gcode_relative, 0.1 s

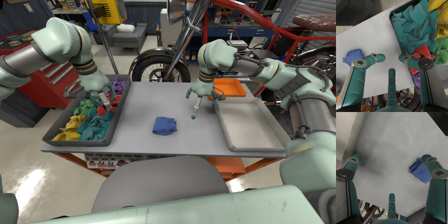R 463 -200 1023, -1 0 -100, 3 100 0, 141, tips 0 -79 147, 68 39 147, -68 39 146. L 468 211 1080, 0 0 -100, 0 100 0, 36, tips 0 26 147, 23 -13 147, -23 -13 147. Base. Head -7 50. Camera 103 -9 1422, 64 -7 -77, -11 -99 0

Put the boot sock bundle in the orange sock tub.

T1 G91 G1 X-1.2 Y19.0 Z-5.4 A0.0 B0.0 C0.0 S140.6
T2 G91 G1 X-0.7 Y0.3 Z0.1 A0.0 B0.0 C0.0 S36.8
